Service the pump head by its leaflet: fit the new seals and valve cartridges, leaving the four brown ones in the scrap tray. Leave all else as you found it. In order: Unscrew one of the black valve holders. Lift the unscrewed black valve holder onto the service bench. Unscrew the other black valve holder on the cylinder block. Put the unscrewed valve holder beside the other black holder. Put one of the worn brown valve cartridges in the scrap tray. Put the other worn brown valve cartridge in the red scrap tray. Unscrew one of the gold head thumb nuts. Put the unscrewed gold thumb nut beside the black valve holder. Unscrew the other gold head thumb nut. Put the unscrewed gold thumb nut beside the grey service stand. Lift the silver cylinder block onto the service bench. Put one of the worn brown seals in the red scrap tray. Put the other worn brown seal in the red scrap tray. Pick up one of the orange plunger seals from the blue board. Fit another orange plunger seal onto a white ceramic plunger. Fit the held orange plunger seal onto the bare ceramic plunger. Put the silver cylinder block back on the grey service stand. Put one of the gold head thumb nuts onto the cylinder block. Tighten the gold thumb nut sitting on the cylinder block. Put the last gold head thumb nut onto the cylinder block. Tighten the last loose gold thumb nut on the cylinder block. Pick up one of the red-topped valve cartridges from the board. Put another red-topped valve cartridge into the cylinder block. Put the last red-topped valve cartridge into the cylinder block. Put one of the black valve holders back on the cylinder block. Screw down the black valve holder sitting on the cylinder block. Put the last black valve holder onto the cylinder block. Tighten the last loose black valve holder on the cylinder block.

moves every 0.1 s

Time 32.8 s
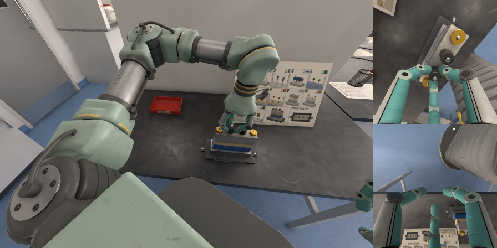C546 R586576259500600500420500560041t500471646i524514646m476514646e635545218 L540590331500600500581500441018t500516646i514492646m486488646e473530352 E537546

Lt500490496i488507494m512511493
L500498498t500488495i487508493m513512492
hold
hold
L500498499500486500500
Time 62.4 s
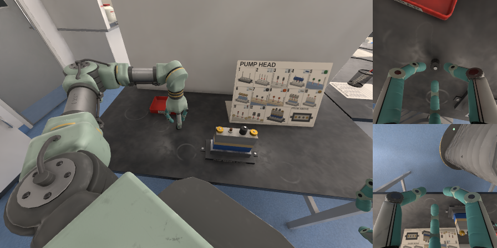C546 R586576259500600500420500560041t500471646i524514646m476514646e635545218 L489616364500600501573500568043t500530647i526485647m475485646e421553348 E537546

L500490499500502500500
L501481499500506500500
L505467496500518500500
L512458492500531500500
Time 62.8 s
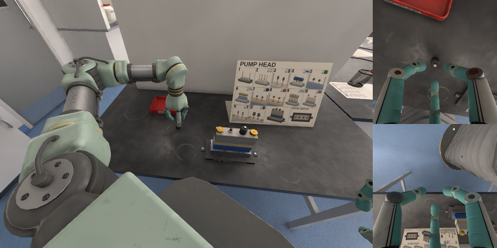C546 R586576259500600500420501560041t500471646i524514646m476514646e635545218 L490611364500600500578500563043t500530647i526485647m475485646e421551348 E537546

L528456482500544500500
L544459472500553500500
L557462466500558500500
L563464463500560500500
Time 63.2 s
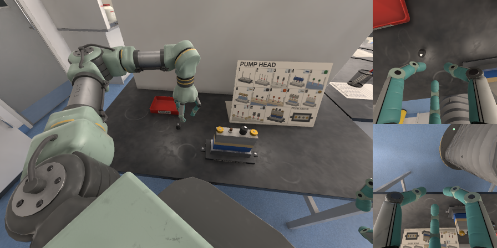C546 R586576259500600499420501560041t500471646i524514646m476514646e635545218 L502598357500600501599500514043t500530647i526485647m475485646e431543351 E537546

L566464462500560500500
L567464461500560500500
L566464460500561500500
L566465460500561500500
